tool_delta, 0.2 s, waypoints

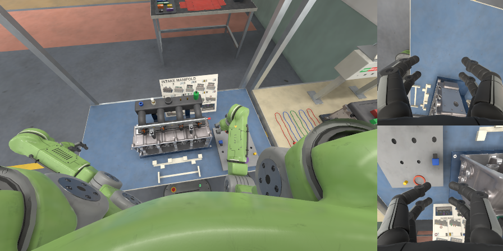R 216 759 356, -3 99 17, -99 0 -13, 34, tips 18 -25 147, 18 25 147, -18 26 147, -18 -25 147. L -554 699 163, 1 100 0, -32 0 95, 84, tips 18 50 146, 18 -50 147, -18 -50 147, -18 50 147. Base. Camera 936, 0 89 45, 100 0 0

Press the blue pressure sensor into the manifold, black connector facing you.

R518490563500499500501t500500500i500500500m500500500r500500500 L500500500500500500501t500500500i500500500m500500500r500500500 B500500500
